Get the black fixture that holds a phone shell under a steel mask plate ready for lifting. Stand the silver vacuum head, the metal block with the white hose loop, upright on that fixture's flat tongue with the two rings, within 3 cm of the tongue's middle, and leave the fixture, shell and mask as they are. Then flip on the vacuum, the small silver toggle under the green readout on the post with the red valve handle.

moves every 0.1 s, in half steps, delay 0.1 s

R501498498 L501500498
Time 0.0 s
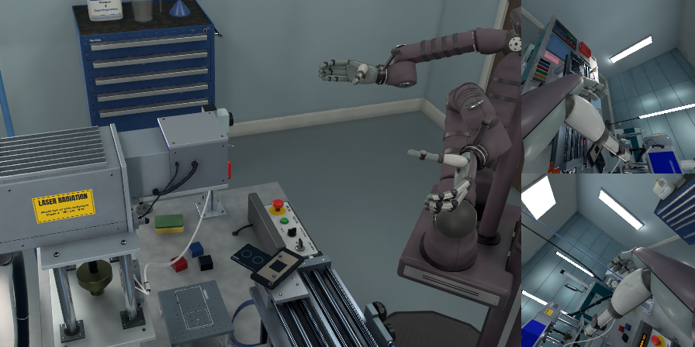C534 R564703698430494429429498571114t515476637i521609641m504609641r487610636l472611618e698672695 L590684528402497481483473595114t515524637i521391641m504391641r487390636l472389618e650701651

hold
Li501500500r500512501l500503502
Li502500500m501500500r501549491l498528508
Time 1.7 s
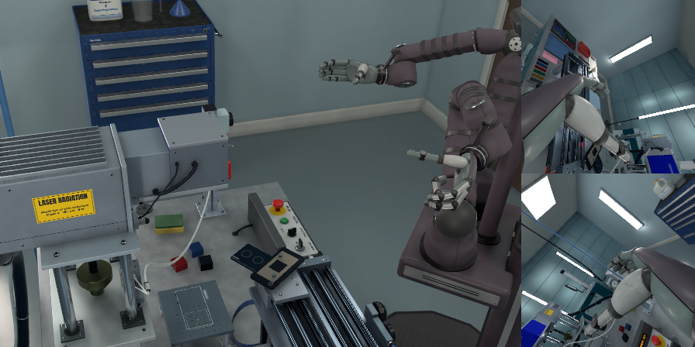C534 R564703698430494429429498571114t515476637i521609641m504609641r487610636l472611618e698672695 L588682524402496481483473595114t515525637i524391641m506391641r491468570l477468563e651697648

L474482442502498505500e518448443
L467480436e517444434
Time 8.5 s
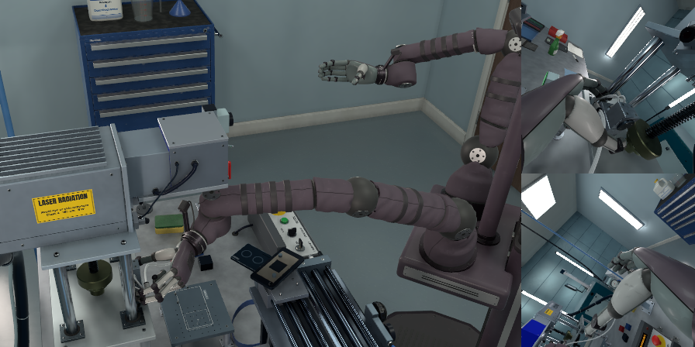C534 R563703697430494429429498571114t515476637i521609641m504609641r487610636l472611618e698672695 L432745503409528471469498595071t515501640i524415641m506415641r491468570l478468563e563717553

Lt500491500i500498500m500498500
Lt500501500i500501500m500501500
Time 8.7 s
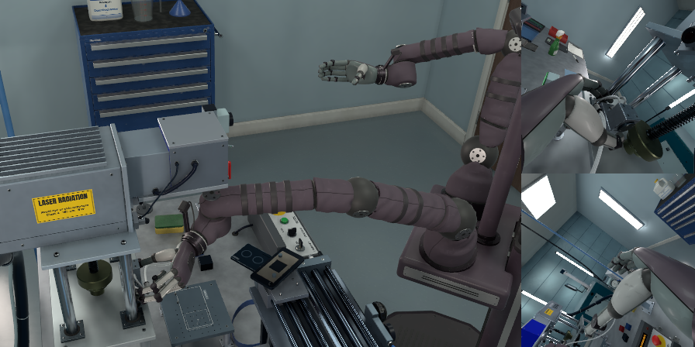C534 R563703697430494429429498571114t515476637i521609641m504609641r487610636l472611618e698672695 L432745503409528470469498595062t515496640i524420641m506419641r491468570l478468563e563717553

Lt501488500i499509499m500509498r500500498l500500498
Lt502474497i498520496m500520495r500500496l500500497
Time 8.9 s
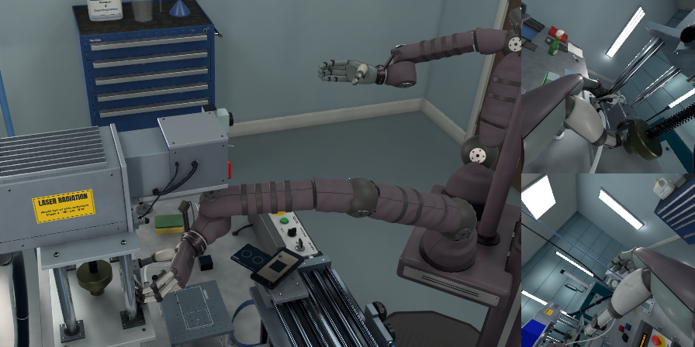C534 R563703697430494429429498571114t515476637i521609641m504609641r487610636l472611618e698672695 L432745503409528471469498595063t515495640i524418641m506416641r491468570l478468563e563717553

Lt503459492i498523495m500523493
L503492503t504459490i498522494m500523493r500500496l500499497
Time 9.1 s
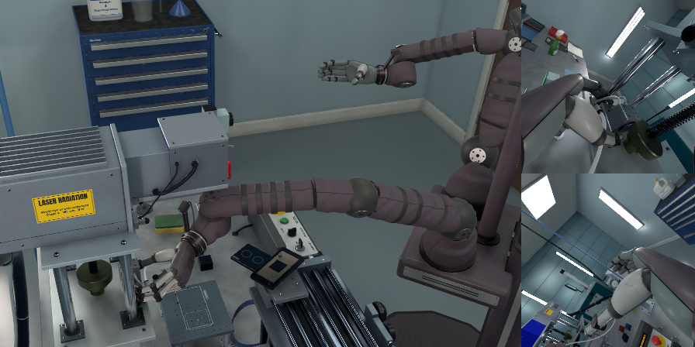C534 R563703697430494429429498571114t515476637i521609641m504609641r487610636l472611618e698672695 L432745503409528471469498595055t513493640i523425640m506421640r491468567l478468560e563717553

L504486501r500499496l500499497
L504480501t504459490l500499497
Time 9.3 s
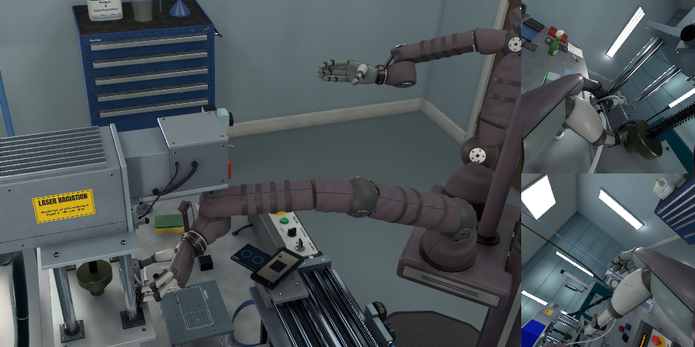C534 R563703697430494429429498571114t515476637i521609641m504609641r487610636l472611618e698672695 L432745503409528471469498595054t513492640i523425640m507421640r491468565l478467559e563718553

L504474501t505458490i498522495m499524493r500499497l500499497
L504474499t506457489m499525493r500499497l500499497
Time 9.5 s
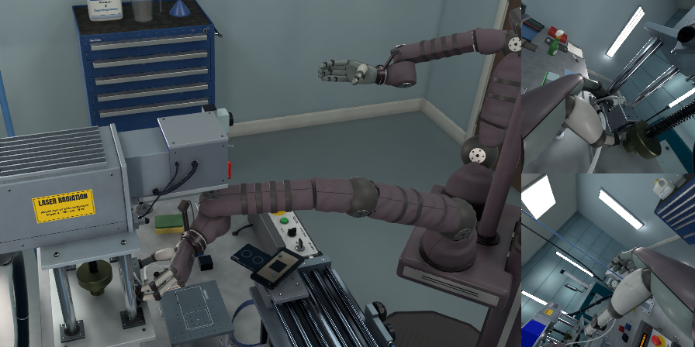C534 R563703697430494429429498571114t515476637i521609641m504609641r487610636l472611618e698672695 L431744504409529471469498595054t512492640i523425640m507421640r491467563l478467557e563717553

hold
Lt506456489i498523494m499525493r500499497l500499497
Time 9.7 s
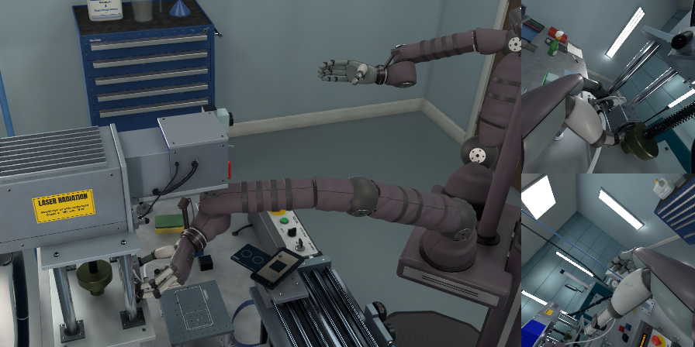C534 R563703697430494429429498571114t515476637i521609641m504609641r487610636l472611618e699672695 L431742504409528471469498595054t512492640i523426640m506422640r491466560l478466555e563717553

L504492501
Lt505458489i498522494r500498498l499499498
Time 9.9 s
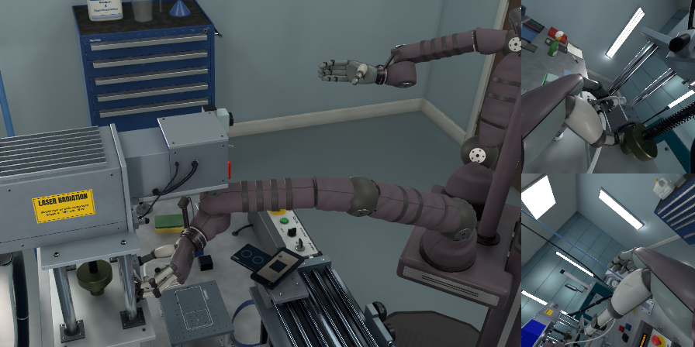C534 R563703697430494429429498571114t515476637i521609641m504609641r487610636l472611618e699672695 L431742503409528471469498595054t512493640i523426640m506422640r491466559l478466553e563717553

Lt505459490m500524493
Lt505460491i499521495
Lt505461491i499520495m500523493
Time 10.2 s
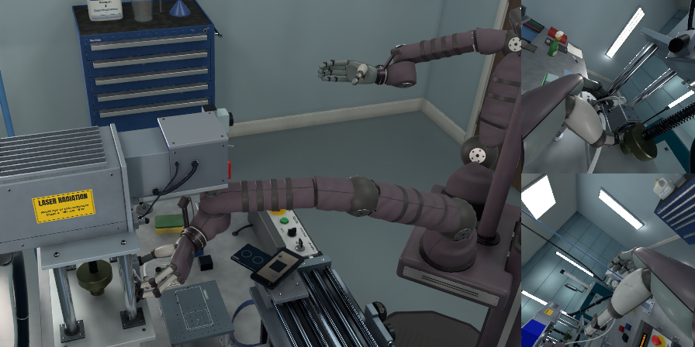C534 R563703697430494429429498571114t515476637i521609641m504609641r487610636l472611618e698672695 L431742503409528471469498595054t512493640i523426640m506422640r491464558l477465552e563717553

L504494501t505462491
Lt505463492i498519495m499522494
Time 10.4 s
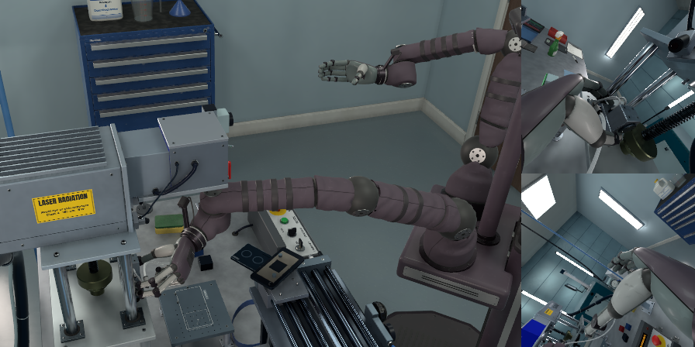C534 R563703697430494429429498571114t515476637i521609641m504609641r487610636l472611618e698672695 L431742503409528471469498595054t512493640i524426640m506422640r491464558l477465552e563717553

L506492502t505464492m499521494
Li498518495
Lt505465493i498518496
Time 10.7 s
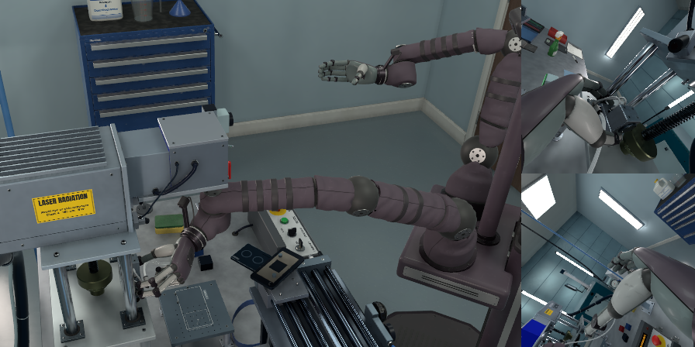C534 R563703697430494429429498571114t515476637i521609641m504609641r487610636l472611618e698672695 L432742504409528471469498595054t512493640i524426640m506422640r491464558l477465552e563717553

L504494501
hold
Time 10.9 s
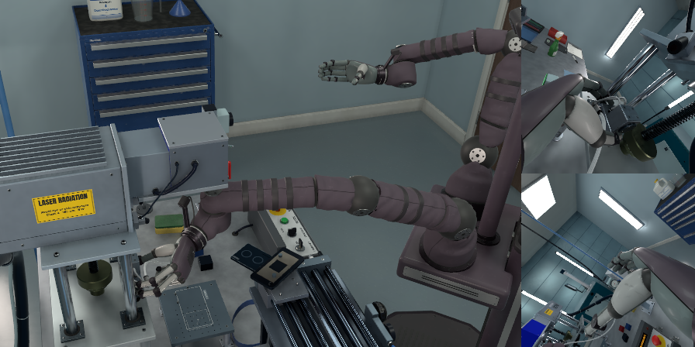C534 R563703697430494429429498571114t515476637i521609641m504609641r487610636l472611618e698672695 L432742504409528471469498595054t512493640i523426640m506422640r491464558l477465552e563716553

hold
L518494508
L535494514
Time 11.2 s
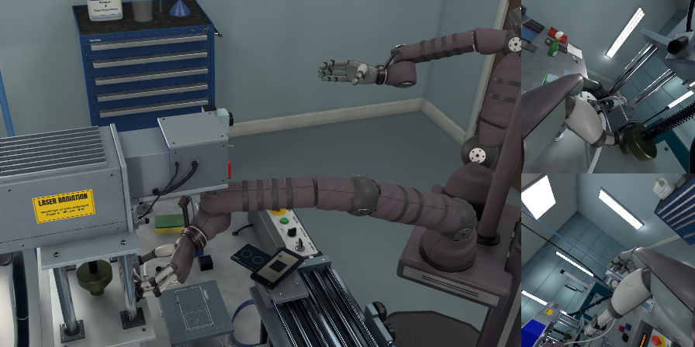C534 R563703697430494429429498571114t515476637i521609641m504609641r487610636l472611618e698672695 L432742504409528471469498595054t512493640i523426641m506422640r491464558l477465552e563716553

L560492521
L579492528
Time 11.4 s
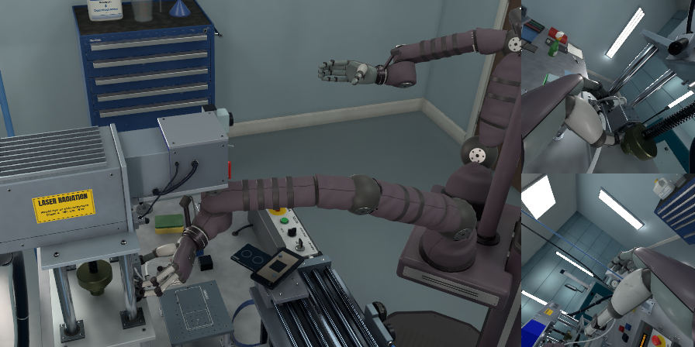C534 R563703697430494429429498571114t515476637i521609641m504609641r487610636l472611618e698672695 L433742504409528471469498595054t512493640i523426641m506422640r491464558l477465552e564714553

L593492530t504466494m500520495
L598492534i499517496
